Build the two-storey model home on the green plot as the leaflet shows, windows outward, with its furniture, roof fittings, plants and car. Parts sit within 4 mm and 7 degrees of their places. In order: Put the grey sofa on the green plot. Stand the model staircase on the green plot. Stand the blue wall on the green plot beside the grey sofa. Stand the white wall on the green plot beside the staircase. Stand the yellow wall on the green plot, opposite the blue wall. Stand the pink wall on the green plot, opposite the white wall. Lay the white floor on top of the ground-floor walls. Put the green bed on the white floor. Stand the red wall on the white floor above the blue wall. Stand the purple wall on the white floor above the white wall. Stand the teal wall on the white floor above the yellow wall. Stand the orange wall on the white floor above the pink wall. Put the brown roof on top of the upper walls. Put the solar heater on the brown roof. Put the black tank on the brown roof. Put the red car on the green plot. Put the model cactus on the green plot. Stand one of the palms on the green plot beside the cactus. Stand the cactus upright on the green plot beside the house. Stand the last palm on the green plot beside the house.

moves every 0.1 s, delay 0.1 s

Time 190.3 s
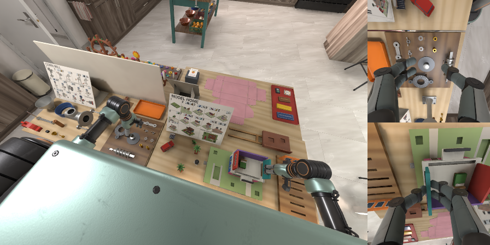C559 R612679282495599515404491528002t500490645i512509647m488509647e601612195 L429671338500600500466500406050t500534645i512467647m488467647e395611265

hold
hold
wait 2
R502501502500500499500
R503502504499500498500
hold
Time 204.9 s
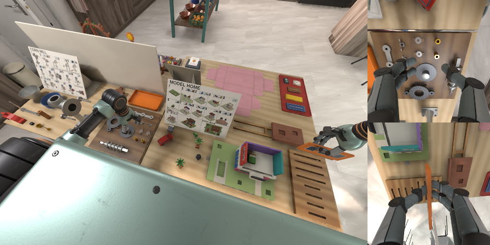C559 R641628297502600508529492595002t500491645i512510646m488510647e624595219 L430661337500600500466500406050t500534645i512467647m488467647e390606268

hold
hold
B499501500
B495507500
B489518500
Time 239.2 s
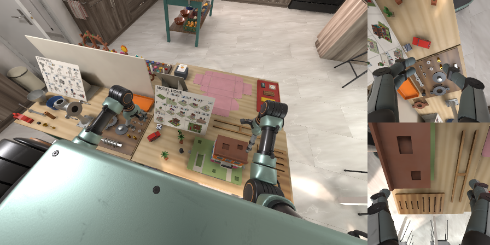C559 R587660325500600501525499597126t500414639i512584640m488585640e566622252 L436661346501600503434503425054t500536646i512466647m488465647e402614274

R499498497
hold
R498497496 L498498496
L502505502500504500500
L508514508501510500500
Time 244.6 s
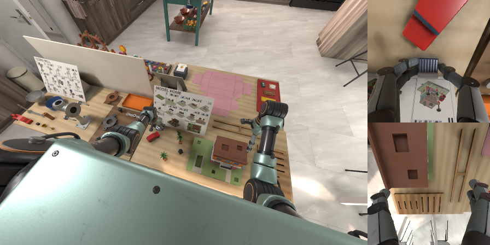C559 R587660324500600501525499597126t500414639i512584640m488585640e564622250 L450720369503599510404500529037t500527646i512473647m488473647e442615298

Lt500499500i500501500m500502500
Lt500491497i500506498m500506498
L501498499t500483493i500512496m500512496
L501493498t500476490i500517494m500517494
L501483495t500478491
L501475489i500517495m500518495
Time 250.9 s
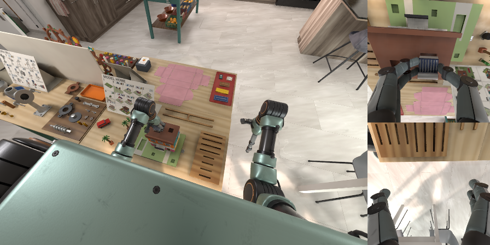C559 R587661324500600501525499597126t500414639i512584640m488585640e564622251 L459672343503599511404500529032t500524645i512475646m488475647e431628263

hold
L500500499
hold
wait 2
L500500498
L500501497500500501500
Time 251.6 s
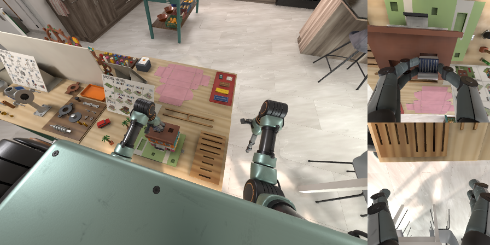C559 R587661324500600501525499597126t500414639i512584640m488585640e564622251 L459673343503599512404500529032t500524645i512475646m488475647e431627262

L500502497
L500503498
L500504499
L500505499
L499505499
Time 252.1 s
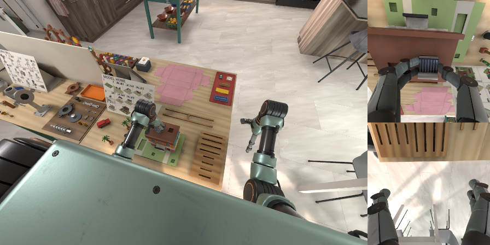C559 R587661324500600501525499597126t500414639i512584640m488585640e564622251 L459674342503599512404499529032t500524645i512475646m488475647e431628261

L499503499
L500502499
hold
L500502499
hold
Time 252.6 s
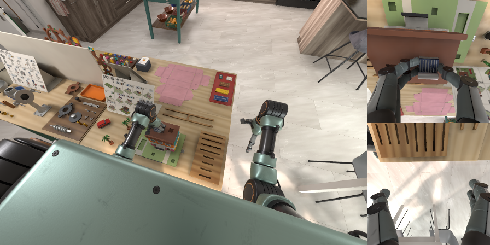C559 R587661324500600501525499597126t500414639i512584640m488585640e564622251 L459676343503599512404499529032t500524646i512475646m488475646e432628261

L500502499
hold
hold
L500499499500500500500
hold
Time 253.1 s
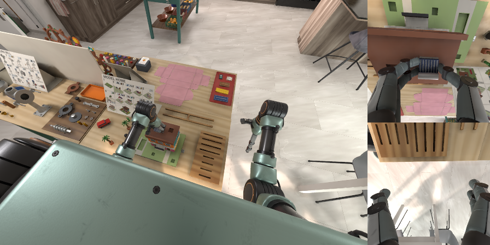C559 R587661324500600501525499597126t500414639i512584640m488585640e564622251 L459676343503599512404499529032t500525646i512476646m488475646e432628262

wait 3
L500499499
hold
hold
L499501499t500485495i500511497m500512496
L499502499t500495499i500503499m500504499
L499502498t500501500i500499500m500499500
Lt500502500i500498500m500498500
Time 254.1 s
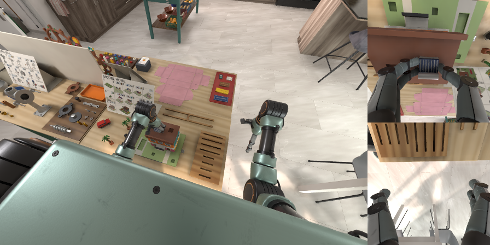C559 R587661324500600501525499597126t500414639i512584640m488585640e564622251 L459676343503599512404500529033t500525646i512475646m488475646e431628262

Lt500503500i500496501m500497500
Lt500505500i500495501m500495500
L500500498t500510499i500489501m500493500
L500497498t500510499i500486501
L500488498t500506499i500486501
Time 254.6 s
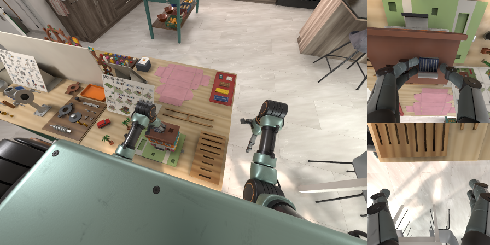C559 R587661324500600501525499597126t500414639i512584640m488585640e564622251 L459676342503599512404499529046t500533646i512471646m488469646e432628261

L497478499500501501500t500501500i500494501
L483474502499507501500t500498500i500502500
L466477505498515502500i500505500
L450491507497521503500
L438505509496525503500
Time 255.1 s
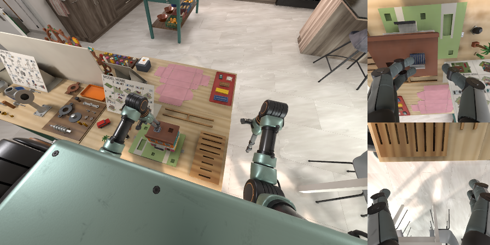C559 R586661324500600501525499597126t500414639i512584640m488585640e564622251 L449666344502600510410497543053t500535645i512464646m488466646e420625266

L434511510496527502500
L434511508496526502500
L437509506496522501500
L439510504497518501500
L442517503499511501500
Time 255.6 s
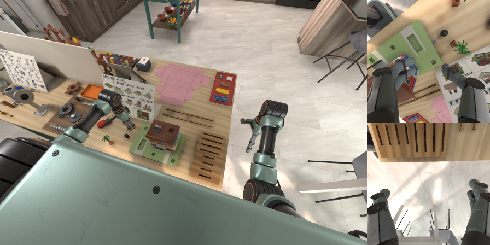C559 R587660324500600501525499597126t500414639i512584640m488585640e565622251 L414672348501600501438500579052t500535645i512465646m488466646e392606272

L449526502500505501500
L466541501
L480553501
L493554500
L500547501
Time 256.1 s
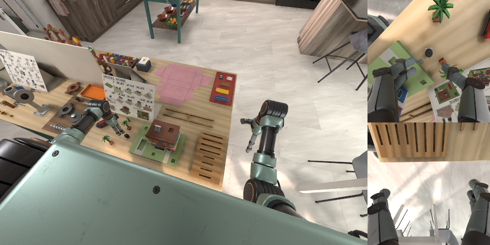C559 R587660324500600501525499597126t500414639i512584640m488585640e565622251 L393693349501600500444501583052t500535645i512466646m488466646e393606275

L502535500
L502522499
L502511498
L501504498
L501500499
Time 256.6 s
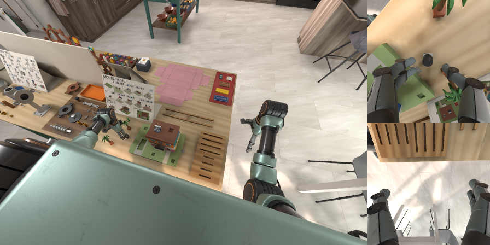C559 R587660324500600501525499597126t500414639i512584640m488585640e564622250 L393708349500600500444500583052t500535645i512466646m488466646e403612280

L502499499
hold
L502499499
hold
hold
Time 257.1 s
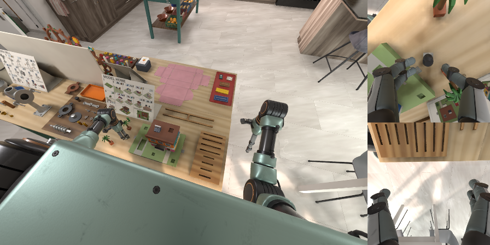C559 R587660324500600501525499597126t500414639i512584640m488585640e564622251 L393708350500600500444500583052t500535645i512466646m488466646e403613280

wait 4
L502506499500498500500m500501500
L503514499500496500500t500494499i500505499m500505499
L503518499t500497500i500503500m500503500
L502516499500498500500t500495500i500504500m500504500
L501513499t500487498i500510499m500510499
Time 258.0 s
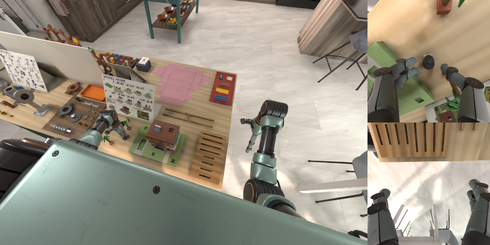C559 R587660324500600501525499597126t500414639i512584640m488585640e564622251 L394713350500600500441500581046t500532645i512468646m488469646e407614283

L501508499t500497500i500502500m500502500
L501504499t500502501m500499501
L500501499i500496501m500495501
L500500499
hold
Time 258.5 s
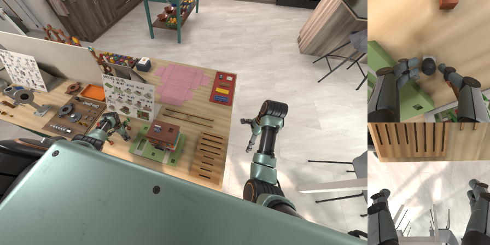C559 R587660324500600501525499597126t500414639i512584640m488585640e564622251 L394718350500600500440501580040t500529645i512471646m488472647e411614287

hold
hold
hold
L501498498t500491500i500509500m500509500
Lt500488500i500512500m500512500
Lt500487500i500512500m500512500
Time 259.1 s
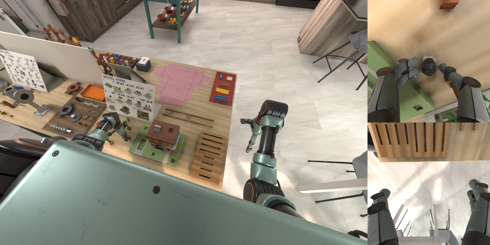C559 R587661324500600501525499597126t500414639i512584640m488585640e564622251 L394718350500600500440500580037t500527646i512473647m488473647e411614287

Lt500496499i500503499m500503499
Lt500490497i500508498m500508498
Lt500483493i500514495m500513495
Lt500479491i500517494m500516494
Li500517494
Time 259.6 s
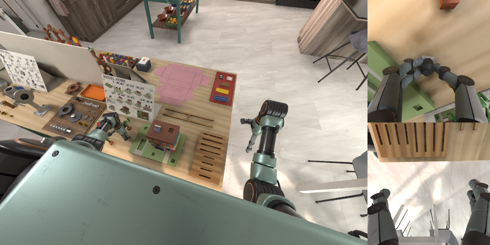C559 R587660324500600501525499597126t500414639i512584640m488585640e564622251 L394718350500600500440500580018t500517645i512481646m488483646e411614287

Lt500483493i500515495m500513496
Lt500487495i500512496m500510497
hold
Lt500488495
hold
L500492499
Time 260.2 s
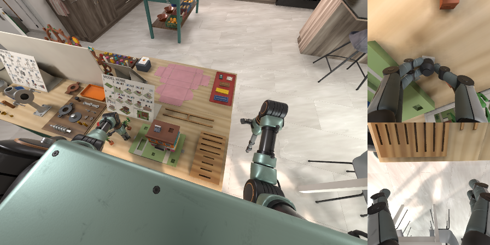C559 R587660324500600501525499597126t500414639i512584640m488585640e564622251 L394718350500600500440500580017t500517645i512482646m488483646e411614287

L500481499
L499467498
L499455498t500487495
L499444499t500486494i500513496m500511496
L499438500500500499500t500484493i500514495m500512495
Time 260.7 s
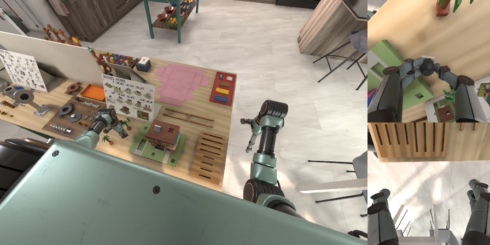C559 R587660324500600501525499597126t500414639i512584640m488585640e564622250 L394705350500600500440500580017t500517645i512482646m488483646e402612278

L501433501500499499500t500482492i500515494m500514495
L507434501500497499500
L518440502500490499500m500513495
L535454507499478499500
L550469511499468500500
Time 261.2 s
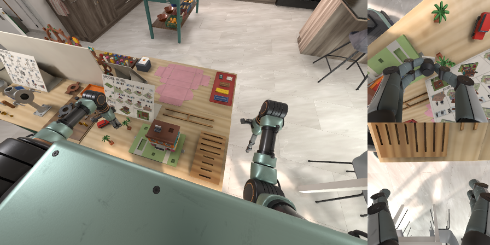C559 R587660324500600501525499597126t500414639i512584640m488585640e565622251 L397672351500600501435500576017t500517645i512482646m488483646e383596274

L560484513500464500500
L566491513500460500500
L567494511500457499500
L567494506500455500500
L564494497500454500500
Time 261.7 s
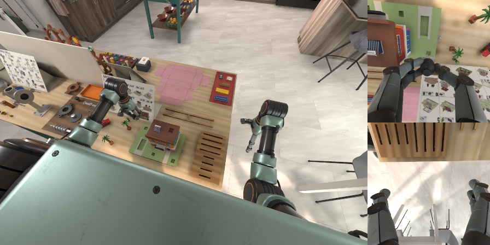C559 R587661324500600501525499597126t500414639i512584640m488585640e564622250 L429663358501600501402501518017t500517645i512482646m488484646e405613282

L558494489500455500500
L554495481500454500500
L553495476500454499500
L552494473500454499500
L547497474500457500500
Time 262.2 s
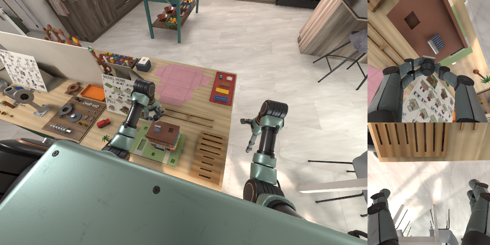C559 R587660324500600501525499597126t500414639i512584640m488585640e564622250 L461661352500600501423501436017t500517645i512482646m488484646e436625279

L538507478499462500500
L527517484499472500500
L514520490500484500500
L505517494501494500500t500484493i500514495
L500511497t500488496i500511497m500509497
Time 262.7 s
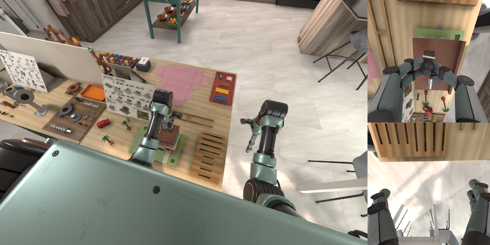C559 R586661324500600501525499597126t500414639i512584640m488585640e563622251 L478666343500600500473500404017t500517645i512482646m488484646e456627269

L499505498500500499500
hold
Lt500488495i500510497
L501499499
Lt500489496i500509497m500508498
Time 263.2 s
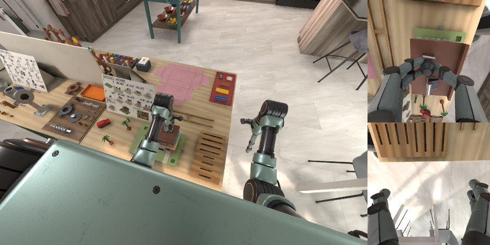C559 R587661324500600501525499597126t500414639i512584640m488585640e564622251 L479669342500600500474501403017t500517645i512482646m488484646e456627267

Lm500507498
L499499499t500490496
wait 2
Li500508497
hold
L500500498501496500500
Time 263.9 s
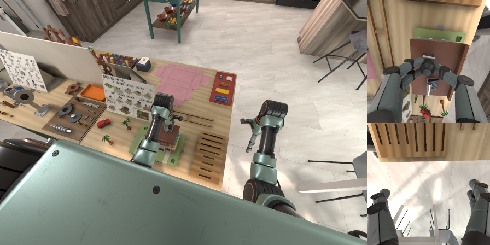C559 R587661324500600501525499597126t500414639i512584640m488585640e564622251 L479669342501600500474501403018t500517645i512482646m488483646e456627267

L500502498503491499500
L500502498503492499500
hold
hold
hold
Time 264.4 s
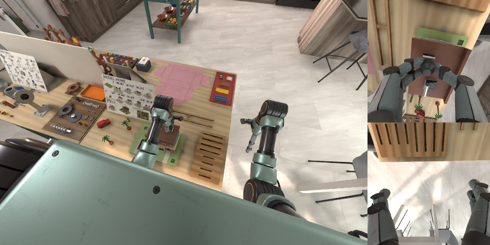C559 R587661324500600501525499597126t500414639i512584640m488585640e564622251 L479670342501600504483504401018t500517645i512482646m488483646e456628265

hold
hold
hold
L499499499
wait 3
L500500499
L500501499500500501500
L500503498
L500504498
